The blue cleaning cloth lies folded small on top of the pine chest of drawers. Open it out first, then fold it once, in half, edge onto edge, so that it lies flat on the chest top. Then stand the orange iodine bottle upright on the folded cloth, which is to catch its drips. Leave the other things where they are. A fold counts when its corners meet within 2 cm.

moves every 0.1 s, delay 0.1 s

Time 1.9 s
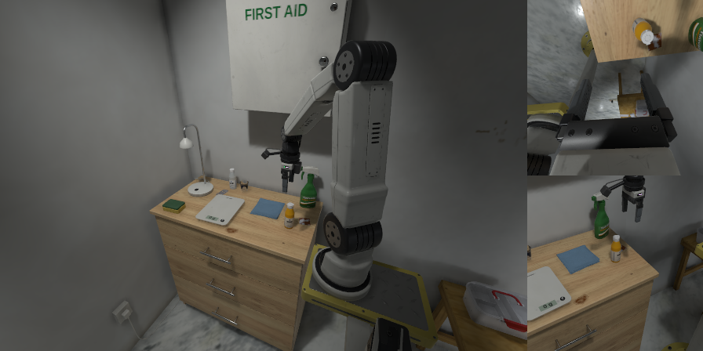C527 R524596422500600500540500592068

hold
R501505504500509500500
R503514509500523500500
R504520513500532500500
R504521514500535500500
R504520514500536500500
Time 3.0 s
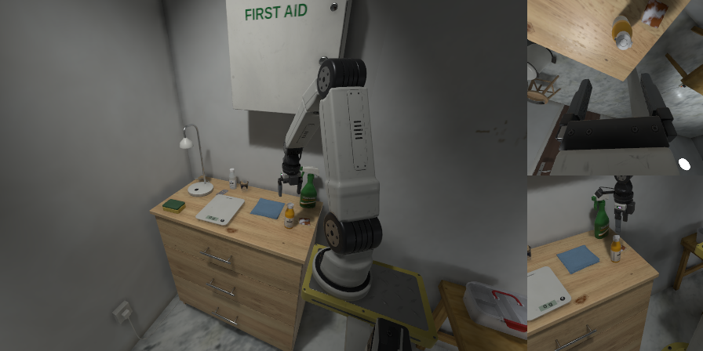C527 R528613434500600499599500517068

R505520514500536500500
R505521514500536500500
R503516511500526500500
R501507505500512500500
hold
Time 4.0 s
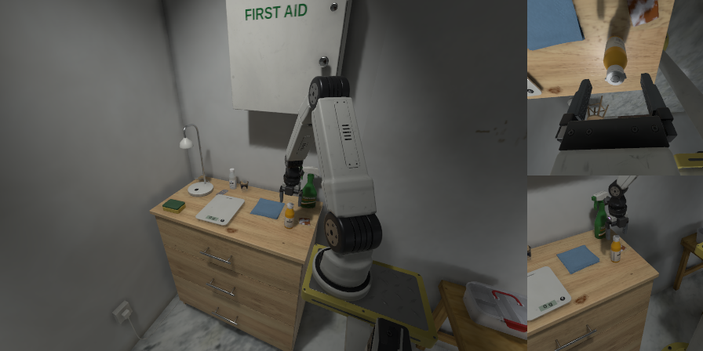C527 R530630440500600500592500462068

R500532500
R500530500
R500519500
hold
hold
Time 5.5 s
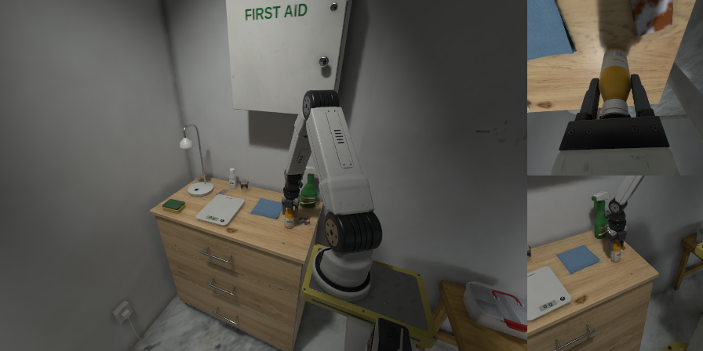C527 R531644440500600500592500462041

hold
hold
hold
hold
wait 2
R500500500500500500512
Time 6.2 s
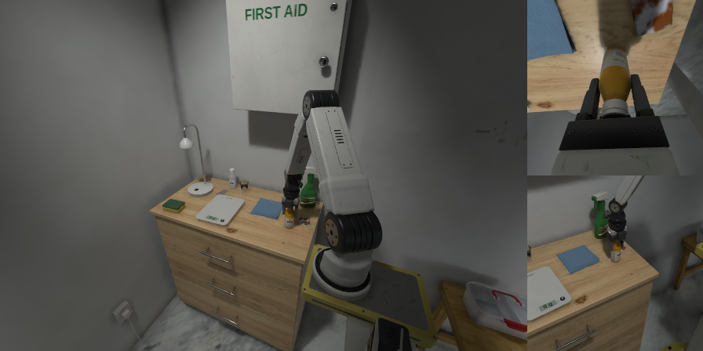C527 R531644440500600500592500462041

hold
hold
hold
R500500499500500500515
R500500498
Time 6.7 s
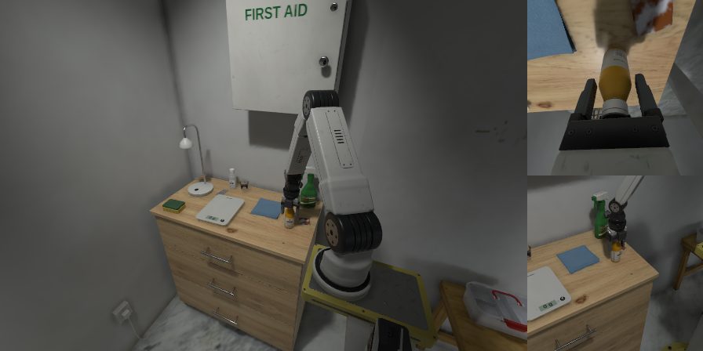C527 R531644440500600500592500462064

hold
R499500499
R499500500500500500493
hold
R500500500500500500493
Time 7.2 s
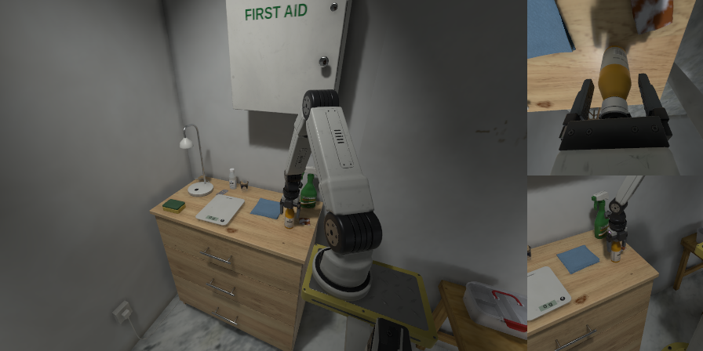C527 R530644439500600500592500462061

hold
R500500500500500500493
hold
R500500500500500500493
hold
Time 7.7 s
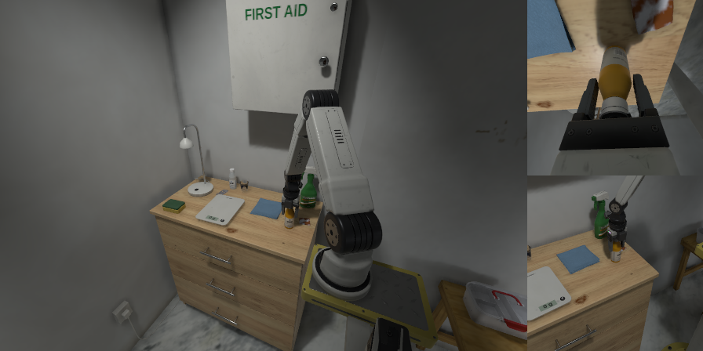C527 R530644439500600500592500462041

R500500500500500500493
hold
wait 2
R502492497
R505486491
R510488480
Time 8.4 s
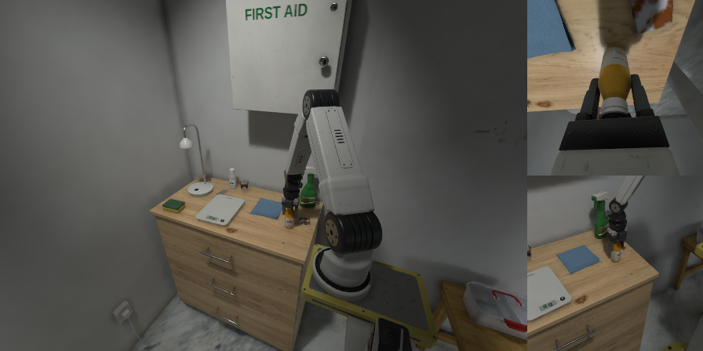C527 R531643439500600500592500462041

R515495470
R518499465
R518500465
R517500466
R515501469
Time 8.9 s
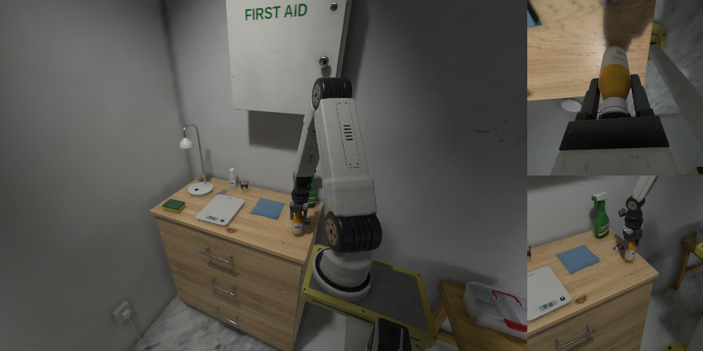C527 R538640424500600500592500462041

R511506479
R505510490
R501510497
R500506500
hold
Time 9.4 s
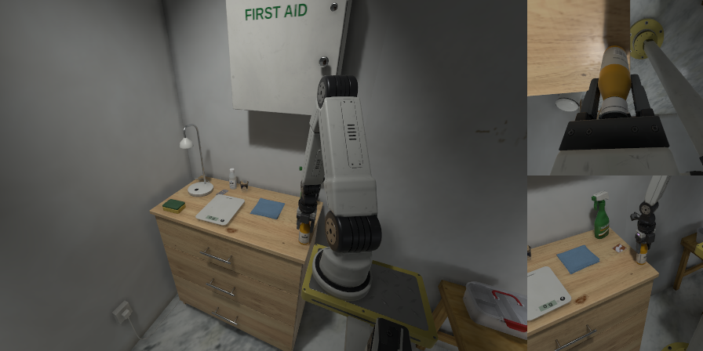C527 R543643415500600500592500462041

hold
hold
R500500500500500500525
hold
hold
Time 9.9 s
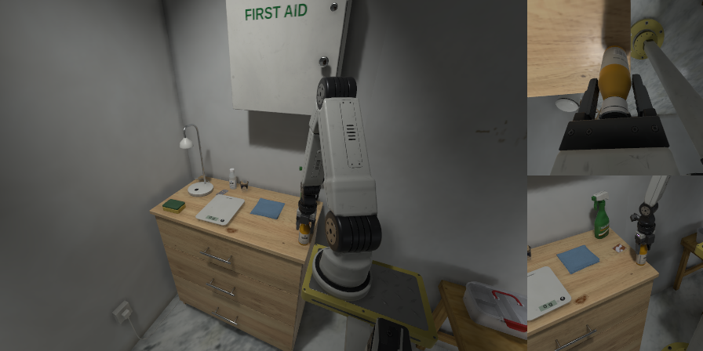C527 R543644415500600500592500462056

hold
R500488500
R500467500
R498455503500499500500
R494457506500497500500
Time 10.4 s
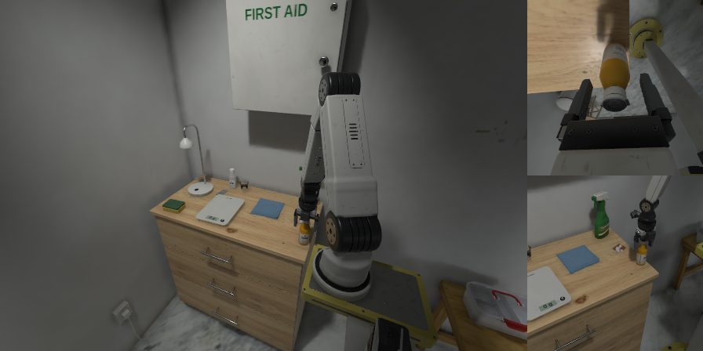C527 R543637415500600500592500462066

R485472514500493500493
R474490525500487500500
R466502533500484500495
R464506535500483500500
R465508537500482500495
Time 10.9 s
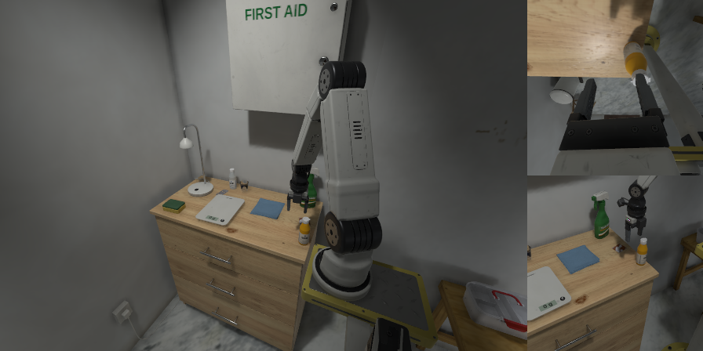C527 R533626425500600500597500478054

R468510539500482500500
R472514542500483500497
R476518546500484500500
R479521549500484501497
R481523551500483501500
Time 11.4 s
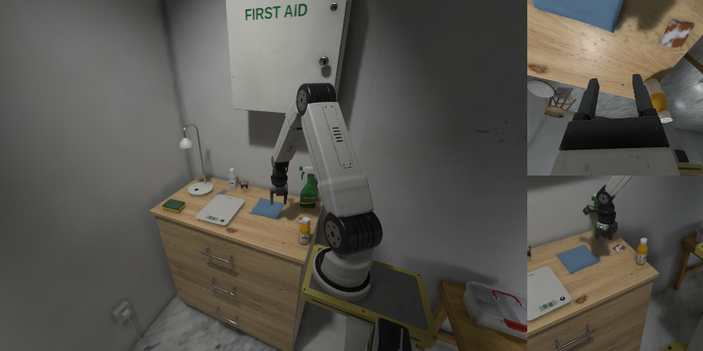C527 R517632446501600500600499509046

R482524550501484500497
R483523549501485500500
R486518541501487500500
R493510522
R498503507
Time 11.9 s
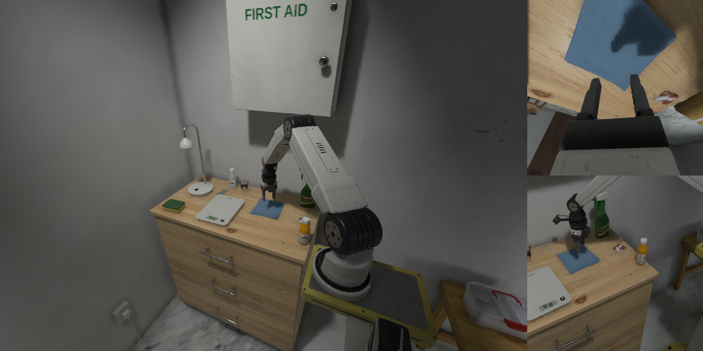C527 R508644471500600500593500536040

hold
R500499500500500500500
hold
R500500500
R500510501
R501523501
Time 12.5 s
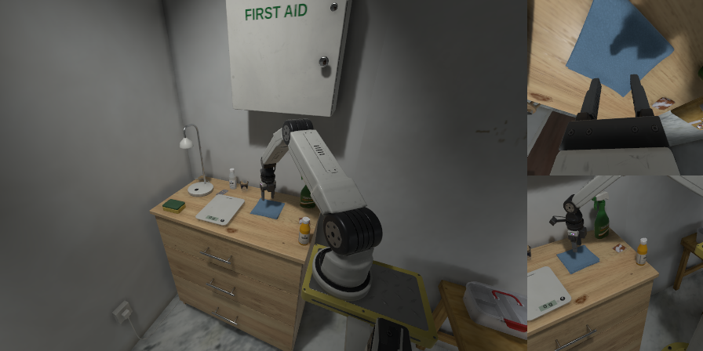C527 R507645473500600500593500538040

R502530501
R503531501
R502523501
R501514500
R500506501
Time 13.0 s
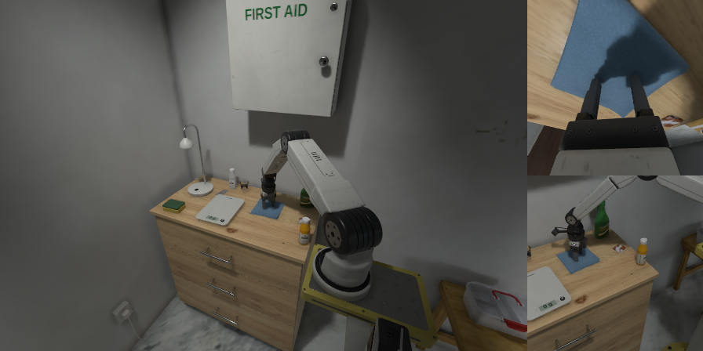C527 R508658473500600500593500538040

R499503499
R491501488
R481501473500501500500
R474501464
R473501463500501500500
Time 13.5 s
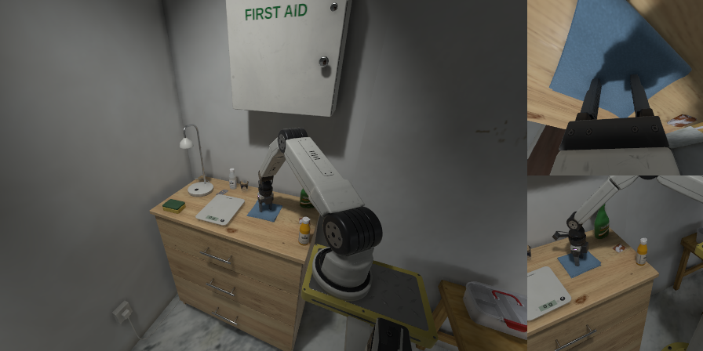C527 R503659467500600500593500537040

R473501463500502500500
R473501463
R473501463499501500500
R474501464499501500500
R477501469
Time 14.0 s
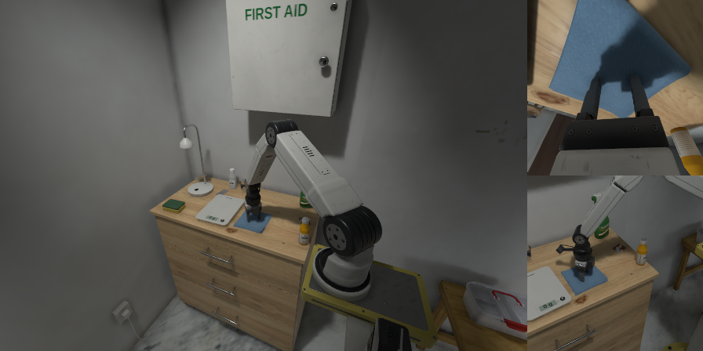C527 R489659448500600500594500535040

R481501474
R489501484
R496501493
hold
hold
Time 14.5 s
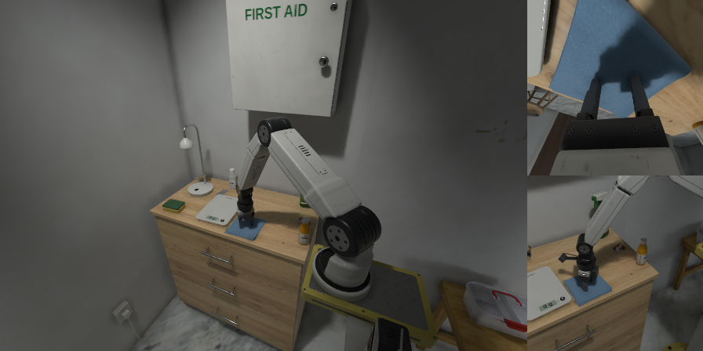C527 R482659439500600500594500534040

R498494497500495500497
R495488494500489500490
R492490490500479500497
R490495485500471500500
R488498483500467500496
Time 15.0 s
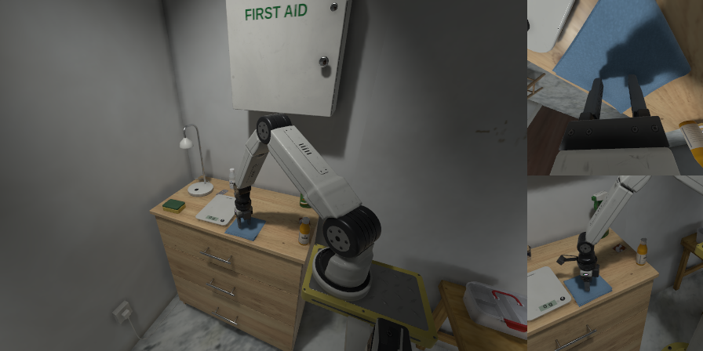C527 R480656435500600500584500554034

R487499483500467500492
R488499484500467500500
R489499484500469500500
R493499489499480500500
hold
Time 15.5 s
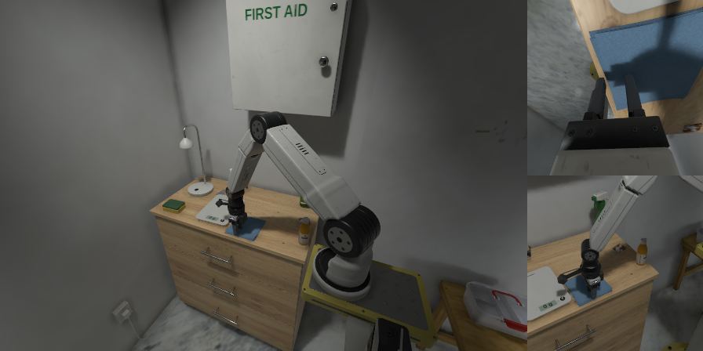C527 R474655427500600500541500591026

R500500500500499500500
hold
hold
R501506502502500499500
R501511504504500498500
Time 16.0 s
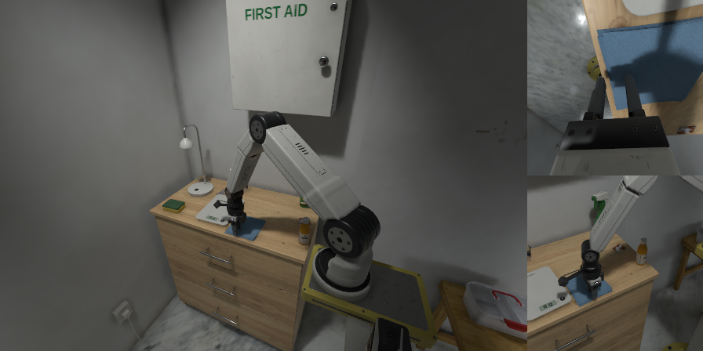C527 R474655426500600500538500592026

R501510503
R500505501
R500503500
hold
hold
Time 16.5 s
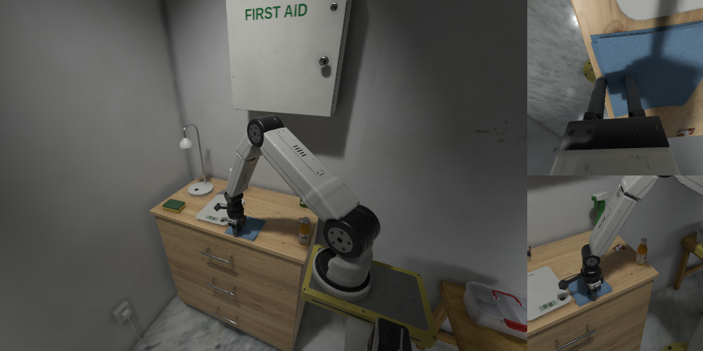C527 R474659427502600504538496592026

R500500500500500500490
R500500500500500500490
R500500500500500500490
R500500500500500500492
R500500500500500500493
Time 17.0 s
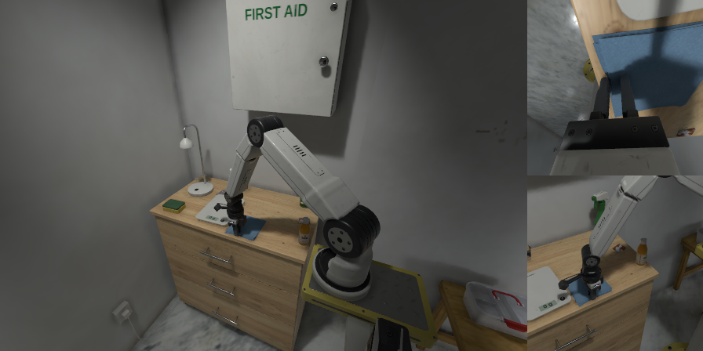C527 R474659427502600504538496592007

hold
R500500500500500500495
hold
R501500500
R502491502499500501500
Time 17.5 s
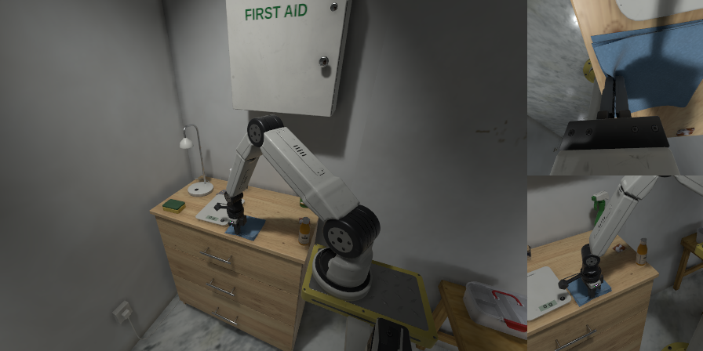C527 R474658428502600504538496592002

R503481505498500501500
R503475508497500501500
R502475508497500501500
R501484505498500501500
hold
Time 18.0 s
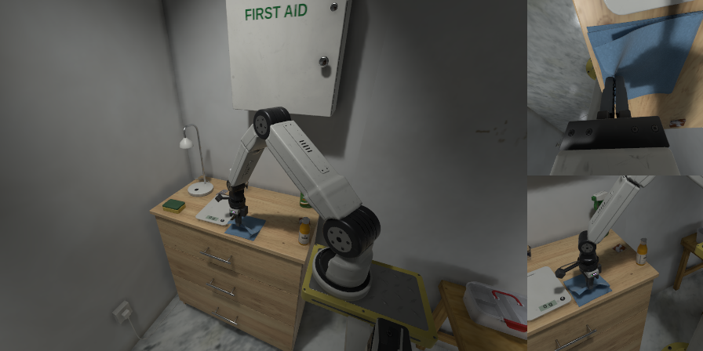C527 R475648430500600500538500592002

hold
R500500500
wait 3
R505486513499500500500
R511473526499500501500
R515471535498500501500
R516477538
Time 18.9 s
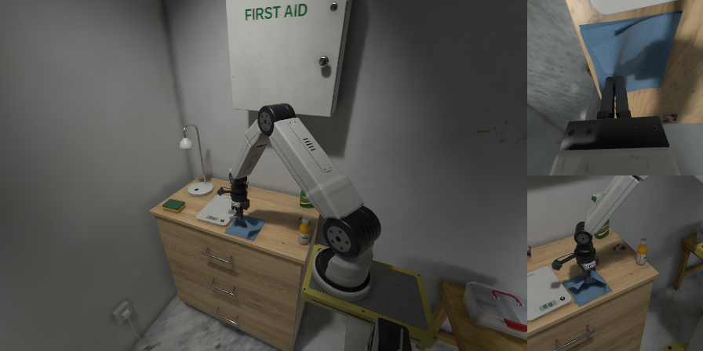C527 R477642436499600499538502592002

R517484541498500501500
R518490543498500501500
R518497544
R518503543498500500500
R518509542498500501500
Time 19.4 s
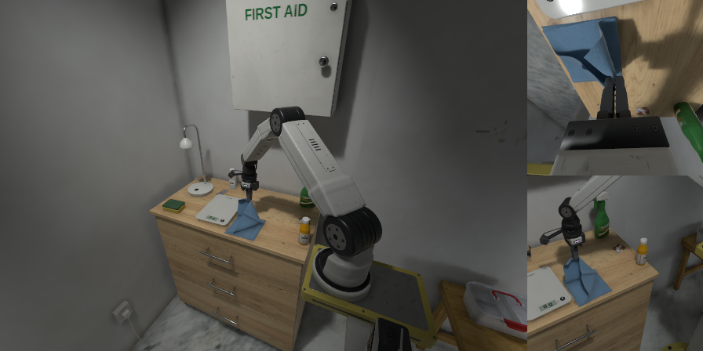C527 R486635457498600495538505592002

R517514541498500501500
R515521538498500501500
R514527534497501501500
R511530526
R508529519498500501500
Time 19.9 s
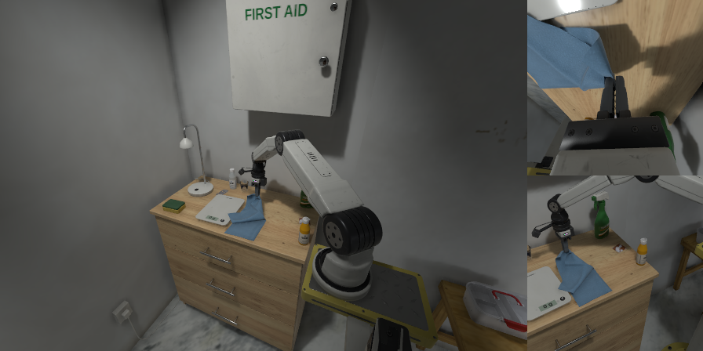C527 R495643478496599490538510592002

R505527513498500501500
R503524508498500501500
R501515504
R500506501500500501514
hold
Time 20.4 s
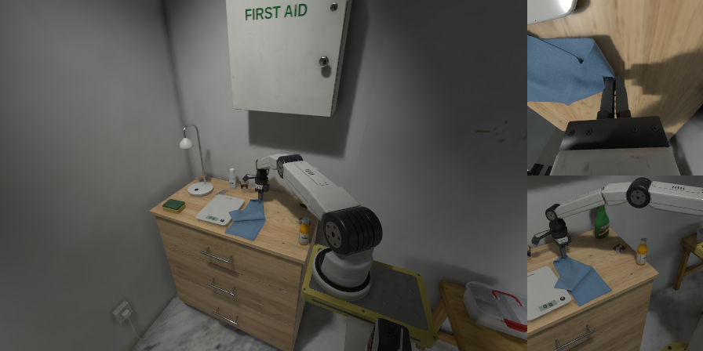C527 R498656484495599487538514591002

hold
hold
R500497500
R500485500
R500475500
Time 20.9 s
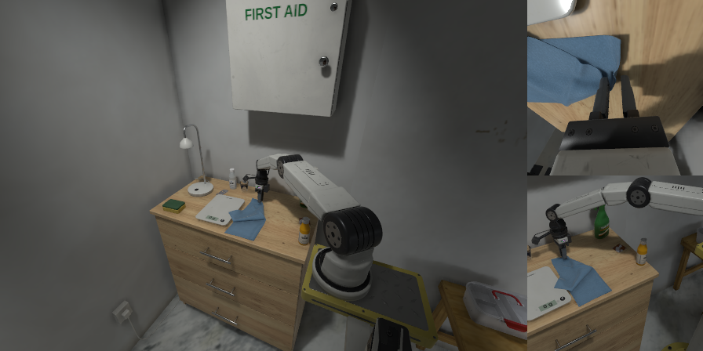C527 R498655484494599487538514591016

R500479500
hold
hold
hold
R485500488501509498500
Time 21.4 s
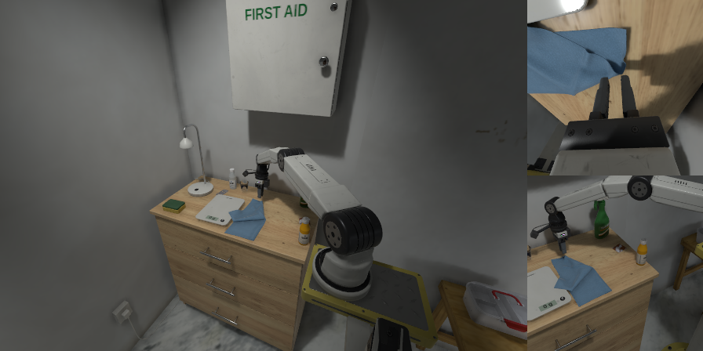C527 R498649484494599487538514591016

R469501474503518497503
R461500467504522497500
R461500466503524497500
R460500465503524497500
R459501464504524497503
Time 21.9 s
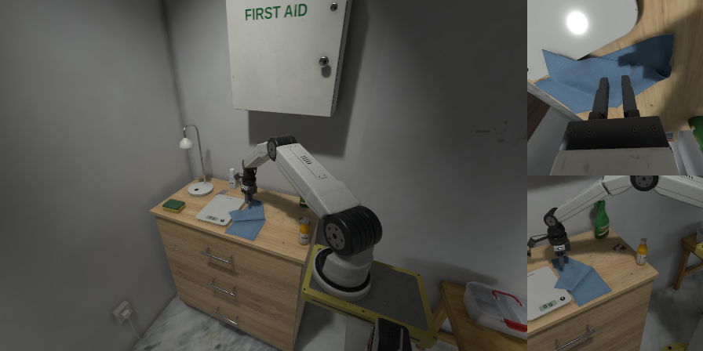C527 R481649470496600494567507574019

R459501465504524497500
R461500466503524497500
R474500476502517498500
R489500490
hold
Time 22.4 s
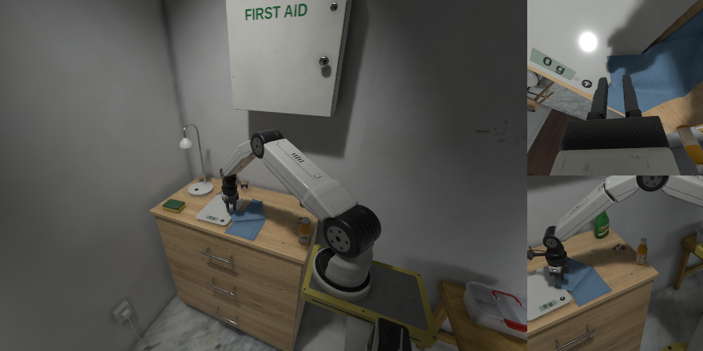C527 R464649455500600500589500545020

hold
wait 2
R501509501500500499500
R502517501501500498500
R501515500
R500508500
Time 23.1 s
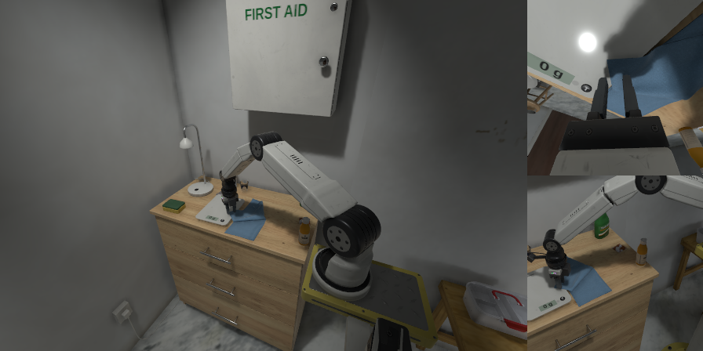C527 R464653455501600501589498545020

R500503500
R500502500500500500480
hold
hold
hold
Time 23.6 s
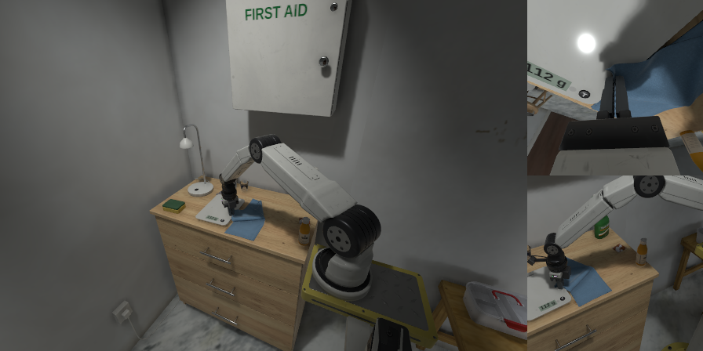C527 R464655455502600501589498545002

R502498500500502500500
R509483501499509502500
R515469502499515503500
R511475501500511502500
R504491500
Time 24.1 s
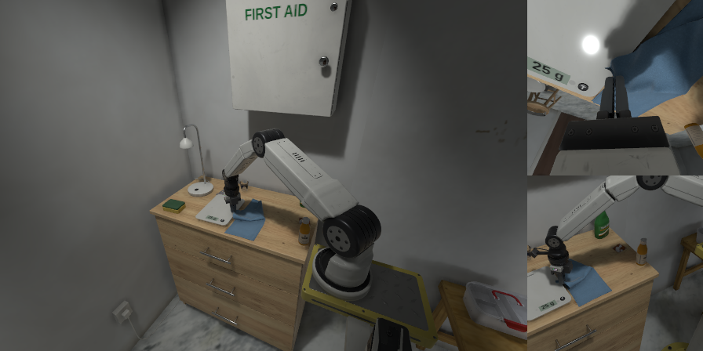C527 R467649455499600500594500534002

R501499500500501500500
hold
hold
hold
hold
R514487501500505499500
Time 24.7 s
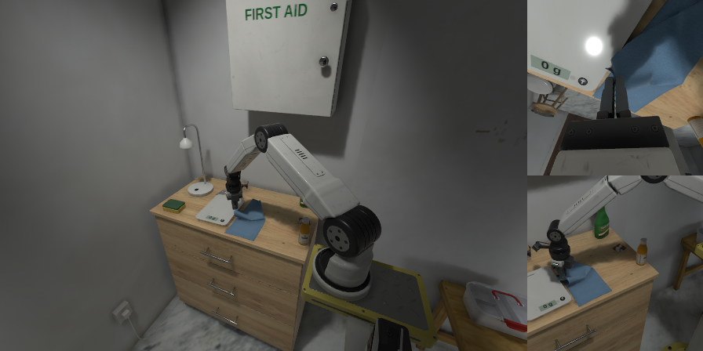C527 R468646455499600501595501530002

R529475503500511499500
R538472504500513499500
R541477504500512499500
R543481504500511498500
R544485504500511498500
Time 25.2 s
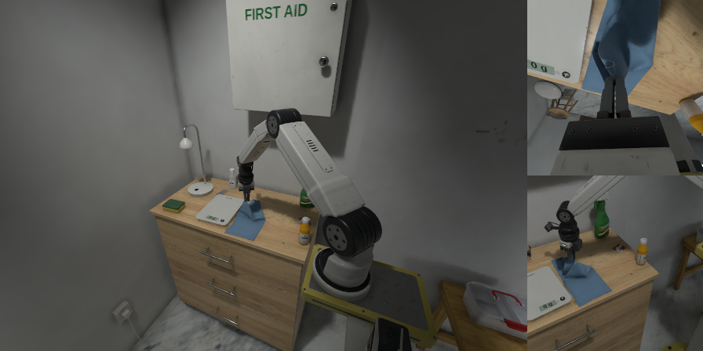C527 R485635457501600501599499513002

R546489504500511498500
R547493504501511499500
R547499504501511499500
R547503504500511499500
R546507504500511498500
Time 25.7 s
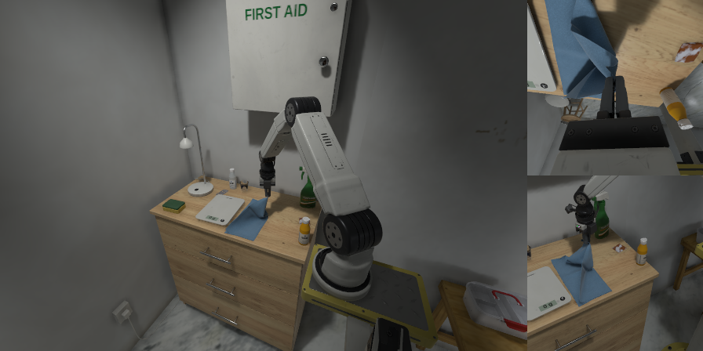C527 R509631459503600501600497493002

R545510504500511498500
R544515504500511499500
R543519504501512499500
R540525503501513498500
R535529503501512498500
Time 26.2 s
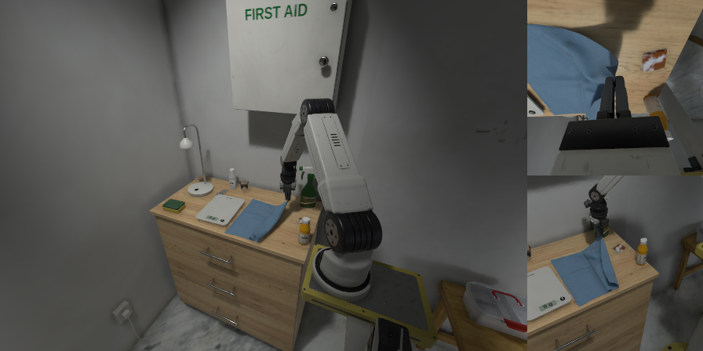C527 R533639461506600501596495472002

R525529503500509499500
R516527502500505499500
R510526501
R507523500
R504514501
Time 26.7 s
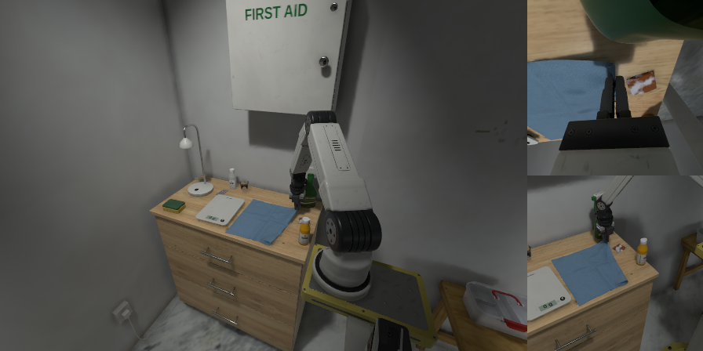C527 R543653462507600500592493461002

R501505500500500500514
R500501500
hold
hold
R500497500
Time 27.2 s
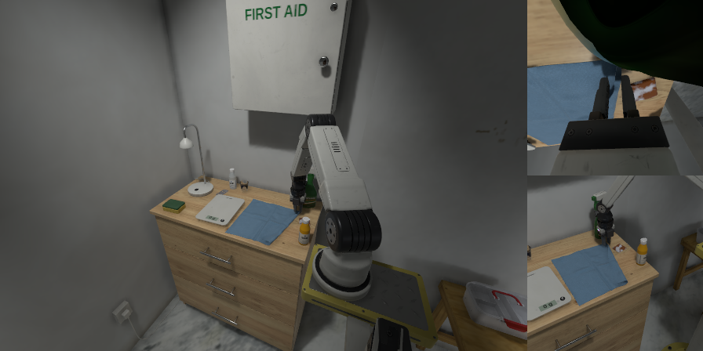C527 R544656462507600500592493461016

R500485500
R500474500
R500480500
R500492500
hold
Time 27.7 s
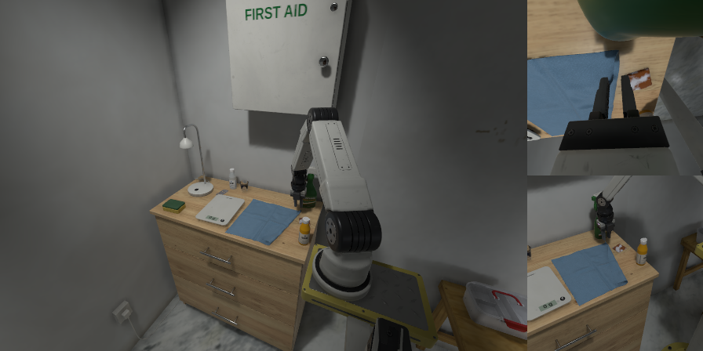C527 R544648462507600500592493461016

hold
hold
R483500485
R465500470500501500500
R457501463501508501500
R457504463501517503504
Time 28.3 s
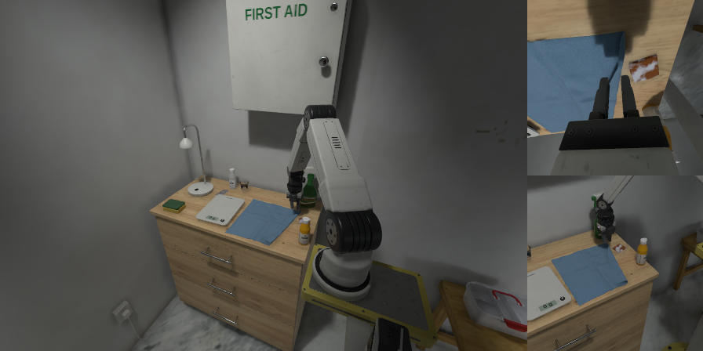C527 R537648456508600500592493461016

R457507462500523504500
R456508461500525504500
R456509461501526504500
R459508464501524503500
R474505477500515502500
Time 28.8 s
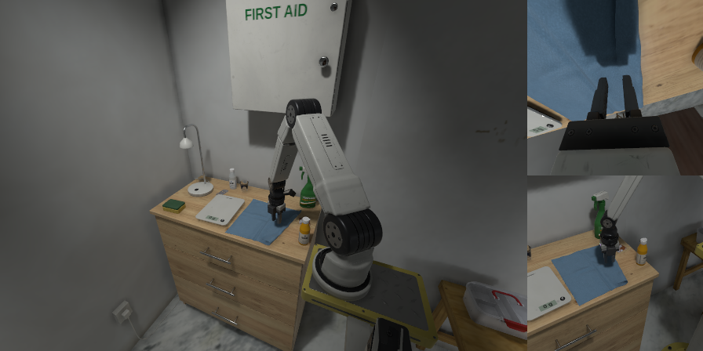C527 R514652436502600500570499429020

R490501491500506501503
R499500499
hold
hold
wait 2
R504509495499494500500
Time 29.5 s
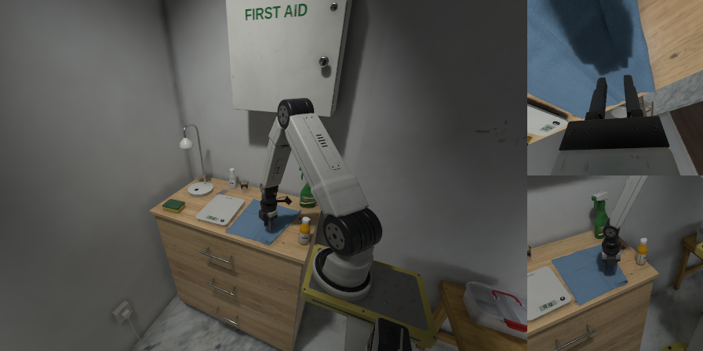C527 R507653430500600500560500420023

R508517490499490500500
R507517491500492500500
R503511496500496500500
R501505499
hold
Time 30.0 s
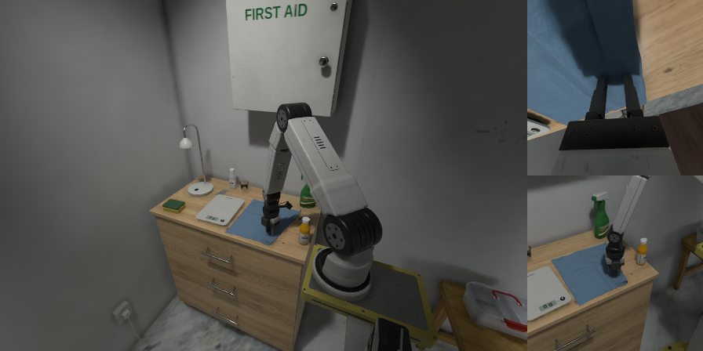C527 R509659427500600499568499427023

R500500500500500500497
R500500500500500500490
R500500500500500500490
R500500500500500500493
R500500500500500500495
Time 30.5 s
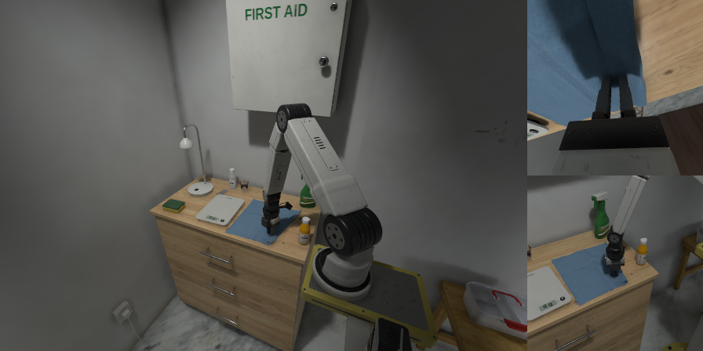C527 R510659427500600499568499427011

R500500500500500500495
hold
R501498499500499500500
R505487497500492500500
R508477495501486500500
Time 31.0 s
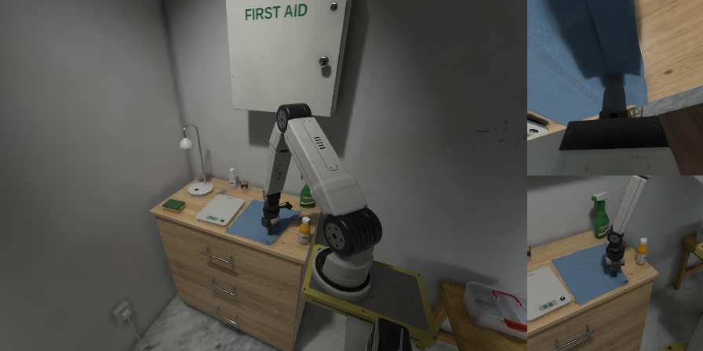C527 R510659427500600499569499427000

R506482496501489500500
R503493498500496500500
hold
hold
hold
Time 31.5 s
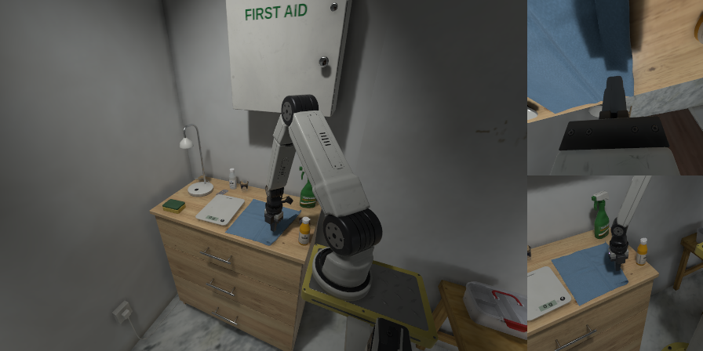C527 R512652425500600500578500437000

R498503500500503500510
R497505501500506500517
R496506502500507501500
R496507502500507501505
R497509501500506500500
R498511500501505500500
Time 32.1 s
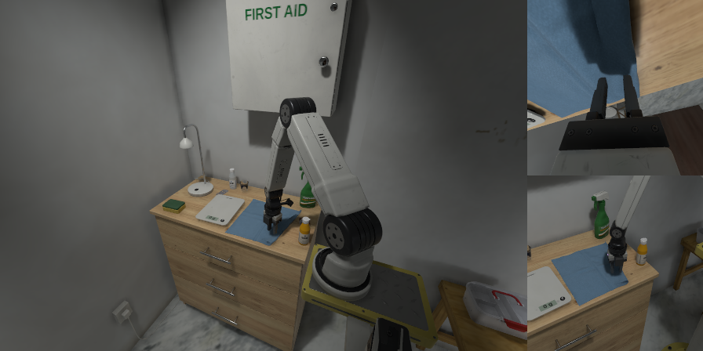C527 R511655426499600500571500430022

R499511501
R499508501500501500500
R500504500
hold
hold
